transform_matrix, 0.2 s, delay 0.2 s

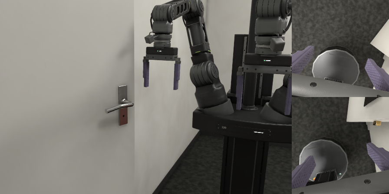R 355 -302 1071, 4 0 -100, -1 -100 0, 110. L 530 63 1069, 0 0 -100, 0 -100 0, 110. Camera 1310 65 1264, -89 -40 -23, -41 91 0
right matrix: 0.999 -0.014 0.037 0.355 -0.014 -1.000 -0.002 -0.302 0.037 0.002 -0.999 1.071; gripper: 0.110
left matrix: 1.000 0.000 -0.002 0.530 0.000 -1.000 0.002 0.063 -0.002 -0.002 -1.000 1.069; gripper: 0.110

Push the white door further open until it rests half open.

right matrix: 0.962 -0.109 0.249 0.355 -0.097 -0.993 -0.060 -0.328 0.254 0.034 -0.967 1.089
left matrix: 1.000 0.000 -0.001 0.530 0.000 -1.000 0.001 0.105 -0.001 -0.001 -1.000 1.069
